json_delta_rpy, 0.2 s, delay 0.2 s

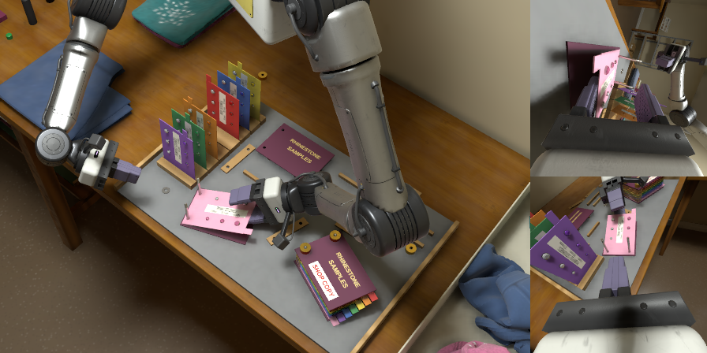R 323 -8 949, -72 59 -37, 64 77 0, 0. L 148 145 887, 75 -53 -39, 26 -31 92, 56. Base. Camera 547 898 2185, -30 -50 -81, -86 52 0

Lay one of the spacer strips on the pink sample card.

{"left": {"position": {"x": -17.8, "y": 12.5, "z": 8.4}, "rotation": {"roll": 3.9, "pitch": 2.6, "yaw": -2.7}}}
